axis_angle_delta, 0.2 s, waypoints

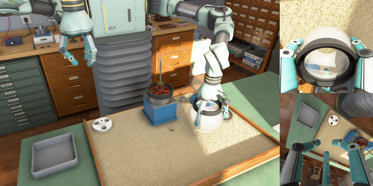R 498 -223 1137, 0 0 -100, -5 100 0, 36, tips 0 -26 147, 22 13 147, -22 13 147. L 586 214 859, 0 0 -100, 50 -86 0, 131, tips 0 76 148, 63 -37 147, -62 -37 147. Base. Camera 1120 -246 1393, -80 26 -55, 33 94 -3

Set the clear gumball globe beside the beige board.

right position: 0.0 0.0 0.0; rotation: 0.31 -0.94 -0.16 0.2; gripper: 3.6; index: 0.0 0.0 0.0; middle: 0.0 0.0 0.0
left position: 0.0 -0.1 -0.3; rotation: 0.58 -0.02 -0.82 0.1; gripper: 12.8; thumb: 0.0 0.1 0.0; index: 0.1 -0.1 0.0; middle: 0.0 -0.1 0.0
base: 0.0 0.0 0.0
